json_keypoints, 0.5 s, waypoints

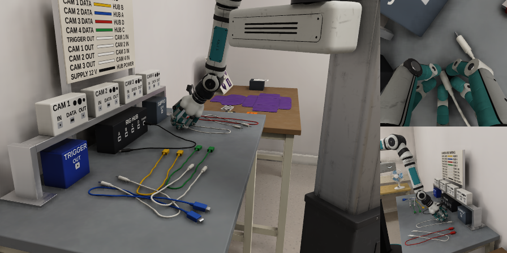R 715 74 22, 57 30 -76, -68 -35 -65, 23, tips 0 -20 146, 19 -7 146, 12 15 146, -13 15 146, -19 -6 146. Base. Camera -470 647 401, 85 -45 -29, -47 -88 0
{"arm": {"points": [646.3, 37.1, 113.6, 729.3, 81.1, 35.9, 700.2, 65.9, 8.1], "thumb": [0.0, -19.8, 146.1], "index": [19.3, -6.7, 145.5], "middle": [11.8, 14.8, 145.5], "ring": [-12.9, 15.0, 145.5], "little": [-19.2, -6.3, 145.6]}, "base": [0.0, 0.0, 0.000]}

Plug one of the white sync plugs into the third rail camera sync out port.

{"arm": {"points": [644.5, 34.9, 114.8, 720.7, 75.7, 30.9, 706.0, 68.0, 16.6], "thumb": [0.0, -14.8, 144.1], "index": [11.6, -4.4, 142.4], "middle": [7.7, 9.6, 142.4], "ring": [-7.7, 10.8, 142.5], "little": [-11.7, -4.2, 142.4]}}
